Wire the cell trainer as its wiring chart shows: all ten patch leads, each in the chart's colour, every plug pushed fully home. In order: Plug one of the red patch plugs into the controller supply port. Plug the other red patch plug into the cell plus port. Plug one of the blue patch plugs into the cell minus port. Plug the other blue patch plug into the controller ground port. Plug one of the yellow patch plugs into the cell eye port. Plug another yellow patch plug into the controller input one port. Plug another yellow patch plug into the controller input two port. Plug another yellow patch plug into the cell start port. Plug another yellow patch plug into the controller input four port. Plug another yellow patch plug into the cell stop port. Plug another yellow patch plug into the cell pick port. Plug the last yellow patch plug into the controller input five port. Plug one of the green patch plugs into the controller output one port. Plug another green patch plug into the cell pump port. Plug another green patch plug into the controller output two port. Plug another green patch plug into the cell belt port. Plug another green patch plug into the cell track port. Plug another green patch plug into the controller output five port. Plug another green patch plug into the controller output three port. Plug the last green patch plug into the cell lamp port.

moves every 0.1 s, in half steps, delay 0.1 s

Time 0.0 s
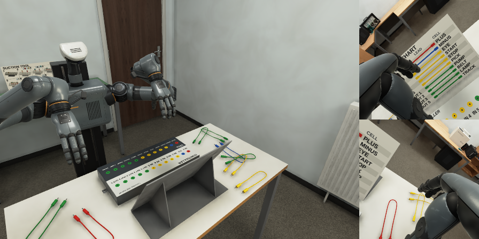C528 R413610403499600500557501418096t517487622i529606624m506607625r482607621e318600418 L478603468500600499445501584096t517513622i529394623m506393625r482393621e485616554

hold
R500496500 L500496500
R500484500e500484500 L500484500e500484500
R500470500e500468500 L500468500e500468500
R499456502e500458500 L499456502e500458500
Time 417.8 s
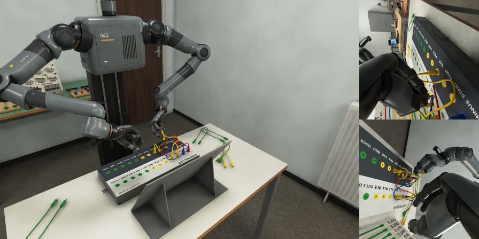C528 R457634444575566494507501600024t517527623i525567625m506567624r487540567e342565432 L478659505547570446575501566001t517464623i524451623m506443625r486458557e530559571

L511530497
L511522502
L511514505
L509508505
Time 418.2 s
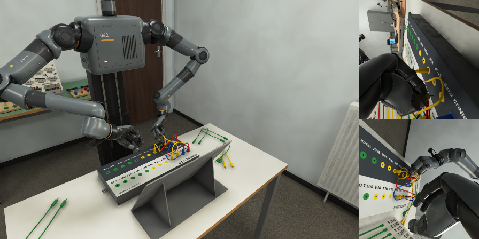C528 R457634443575566494507501600024t517527623i525567625m506567624r487540567e342565432 L480666503547570446575501566001t517464623i524451623m506443625r486458557e529562569

L507504504
hold
L500500500
hold
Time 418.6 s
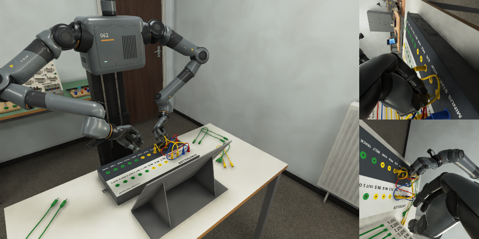C528 R457634444575566494507501600024t517527623i525567625m506567624r487540567e342565432 L482667504547570446575501566001t517464623i524451623m506443625r486458557e529562570

L500500500502500501500
L500498500508500502500
L501496498513502506500
L501496498516502508500
L501498498519500507500
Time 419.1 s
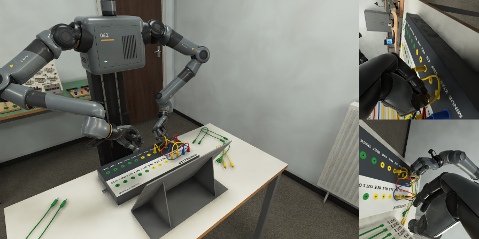C528 R457634444575566494507501600024t517527623i525567625m506567624r487540567e342565432 L482666504545574450575499566001t517464623i524451623m506443625r486458557e530560568

L502498497519500507500
L502498497518502509500
L502498497518502509500
L502498497519502507500
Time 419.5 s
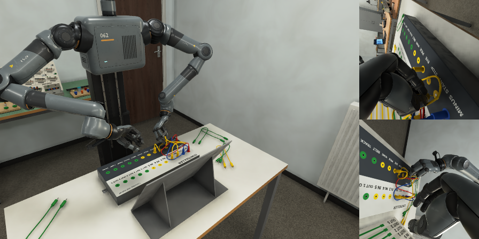C528 R457634444575566494507501600024t517527623i525567625m506567624r487540567e342565432 L482666504540582460576494565001t517464623i524451623m506443625r486458557e533556563

L501498498511500505500
hold
hold
hold
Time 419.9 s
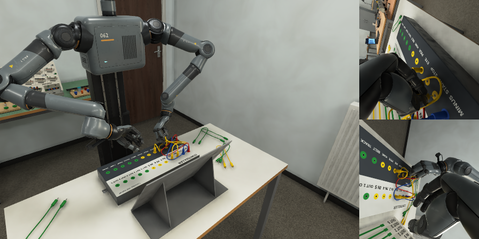C528 R457634443575566494507501600024t517527623i525567625m506567624r487540567e342565432 L482666504537587467577492564000t517464623i524451623m506443625r486458557e535553558

L499502502
hold
L500502500
L500502500
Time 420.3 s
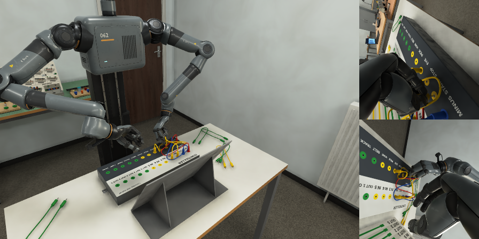C528 R457634444575566494507501600024t517527623i525567625m506567624r487540567e342565432 L482666504537587467577492564000t517464623i524451623m506443625r486458557e535553558

L499504502
hold
L500504500
L501506498
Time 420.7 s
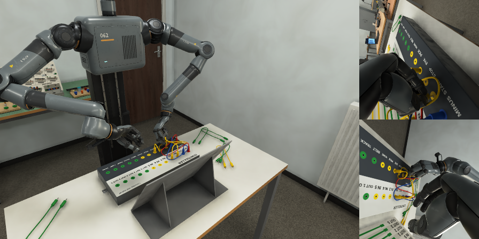C528 R457634444575566494507501600024t517527623i525567625m506567624r487540567e342565432 L482667504537587467577492564000t517464623i524451623m506443625r486458557e535554558

L502506501
L502506501
hold
hold
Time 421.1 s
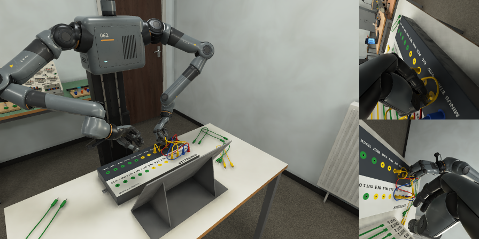C528 R457634443575566494507501600024t517527623i525567625m506567624r487540567e342565432 L482668504537587467576492564000t517464623i524451623m506443625r486458557e534554558

hold
Lt501486495i500504498m500509496r500500501
Lt502478491i499509497m500513494
Lt502476490i499509496m500514493
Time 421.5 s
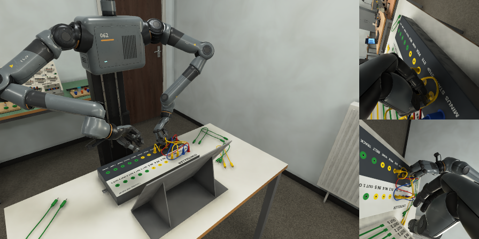C528 R457634444575566494507501600024t517527623i525567625m506567624r487540567e342565432 L482668504537587467576492564000t517464623i524451623m506444625r486457557e534554558

Lr500500499
L503504499
L503506499i499509496
L503508499
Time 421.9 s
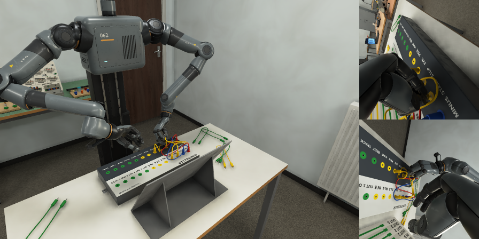C528 R457634444575566494507501600024t517527623i525567625m506567624r487540567e342565432 L482668504537587467576492564000t517462623i524452623m506444625r486458557e534554558

L501510498
L501510498
L501510498
L503510499
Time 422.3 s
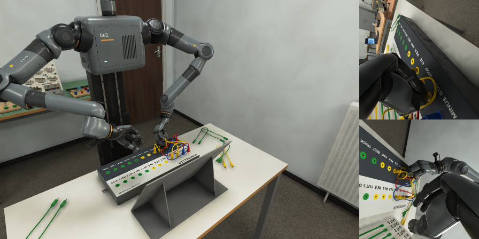C528 R457634444575566494507501600024t517527623i525567625m506567624r487540567e342565432 L482669504537587467577492564000t517462623i524452623m506444625r486458556e534555558

L503512499
L503514499
L503514499
L503512499
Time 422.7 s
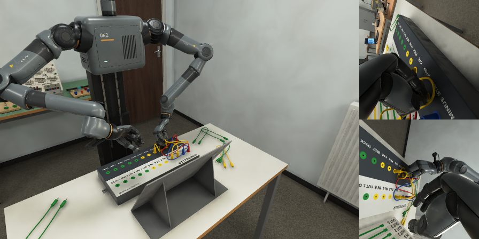C528 R457634444575566494507501600024t517527623i525567625m506567624r487540567e342565432 L482670504537587467576492564000t517462623i524452623m506444625r486458556e533556558

L503512499
L504512498
hold
hold
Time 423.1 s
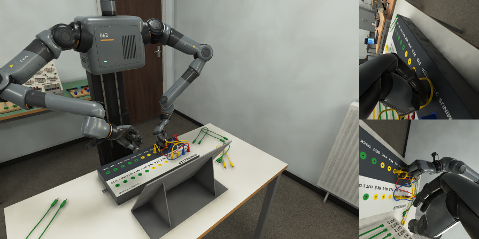C528 R457634444575566494507501600024t517527623i525567625m506567624r487540567e342565432 L481671505537587467577492564000t517462622i524452623m506444624r486458556e533557558

hold
Lt503481493i500506497m500511495r500500501
Lt501493497i500496500m500502498r500501504
Lt500507501i501485502m500492500r500501505
Lt499512501i502482501m500489500r500503507
Lt499514502i502482502m500489501r500502508
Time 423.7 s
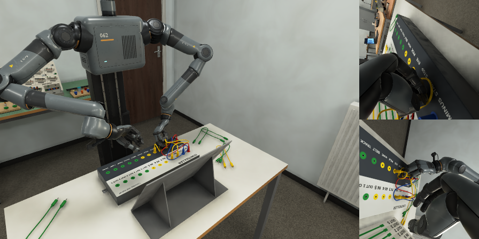C528 R457634444575566494507501600024t517527623i525567625m506567624r487540567e342565432 L482672505537587467576492564003t518463622i524448622m506440624r487459561e533557558

Li502482502m500494500r500501507
Lt500503500i502483503m500498500r500499505
Li502483504r500499503
Li501483504m500501500
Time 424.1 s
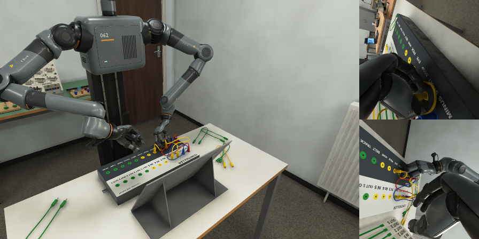C528 R457634444575566494507501600024t517527623i525567625m506567624r487540567e342565432 L482672504537587467576492564022t517474623i525439622m506432624r487460568e533557558

Li502483504
Lt500501501i502482504
Li502481504r500500499
Li502480504
L499506494
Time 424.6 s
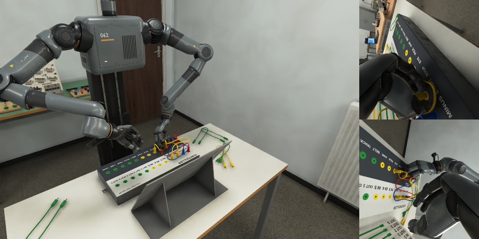C528 R457634444575566494507501600024t517527623i525567625m506567624r487540567e342565432 L482671505537587467576492564022t517473624i525437623m506433624r487460569e533557558

L502502489i502479503r500500499
L505500489t500494500i500497502m500504500
Li500504500r500500499
Lt500494499i499508499m500504500
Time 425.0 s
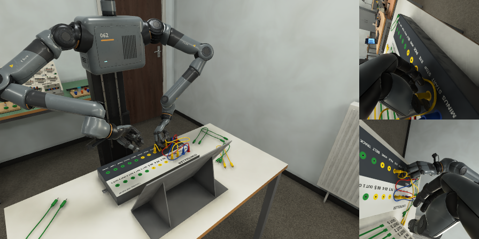C528 R457634444575566494507501600024t517527623i525567625m506567624r487540567e342565432 L482670503536587467577492564022t517471624i526430626m506435624r487460567e534556558

L503504499501500498500t500499499i499509499m500504500
Lm500504501
Lt500501500i500505500m500504500
Lt500501500i500505500m500505500
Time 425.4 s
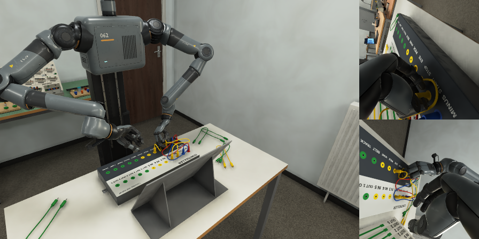C528 R457634444575566494507501600024t517527623i525567625m506567624r487540567e342565432 L483671503537587467577492564013t517469623i525439625m506440625r487460567e534556557

Li500505500m500506500
Li499506500m500505500
Lt500501500i499506500m500506500
Li500502500m500506500
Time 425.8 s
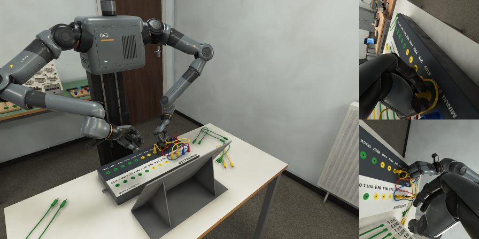C528 R457634443575566494507501600024t517527623i525567625m506567624r487540567e342565432 L483671503537587467577492564008t517470623i524445625m506446625r487460567e534556557

L500502500t500495499i500504498m500503498
L502506501t501484496i499509496m500507495r500500498
L502508501t502475492i499514495m500511493r500500497
L502508501i499513495r500500497
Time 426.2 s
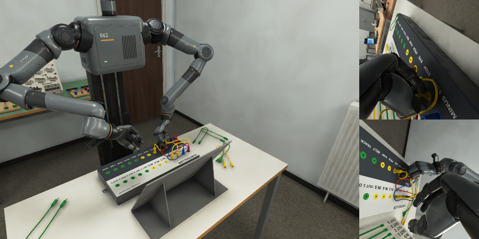C528 R457634443575566494507501600024t517527623i525567625m506567624r487540567e342565432 L482671503537587467577492564004t517469623i524447624m506449624r487460566e533557557

L502510501t503474490i499513494m500511493r500500497
L502512501t503473490i499514494m500512494r500500497
Lr500500497
Lr500500497
hold
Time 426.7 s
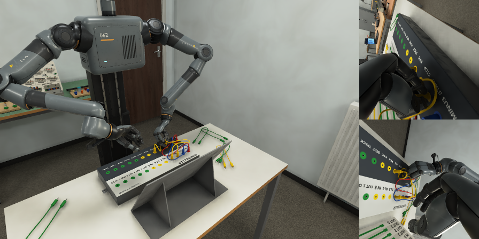C528 R457634444575566494507501600024t517527623i525567625m506567624r487540567e342565432 L482671503537587467577492564003t516469623i524449624m506450624r487460561e533557557

Lt504472489m500512493r500499497
hold
hold
L503508502i499514494r500499499
L503506502
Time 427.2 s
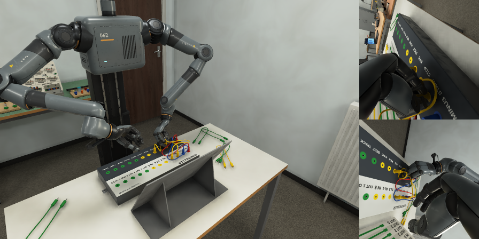C528 R457634444575566494507501600024t517527623i525567625m506567624r487540567e342565432 L482671503537587467577492564003t516469623i524449624m506450624r487459557e533557557

L503504502
L503502502
hold
L502500501t503475491i499512495m500510494
Lt502487496i500500499m500500497r500501504
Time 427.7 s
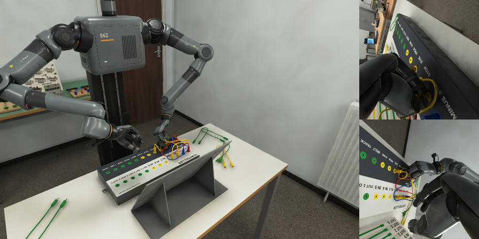C528 R457634443575566494507501600024t517527623i525567625m506567624r487540567e342565432 L482671503537587467577492564003t516468623i524449625m506450625r487458557e534557557

Lt501500499i501489500m500488499r500503507
Lt500505500i501487500m500488499r500501506
Lt500507501i501486501m500485501r500500506
Lt500506501i501487500m500492501r500500505
